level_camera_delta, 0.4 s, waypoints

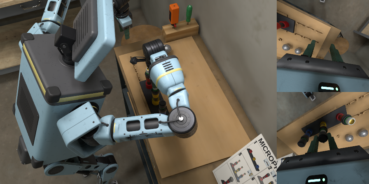R 3 1098 790, 0 100 -1, -6 1 100, 30. L -137 1082 1082, 0 100 0, -47 0 88, 50. Base. Camera 1291, -5 83 56, 100 6 0

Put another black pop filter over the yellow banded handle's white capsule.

R500514500500500500470 L500500500 B500500500
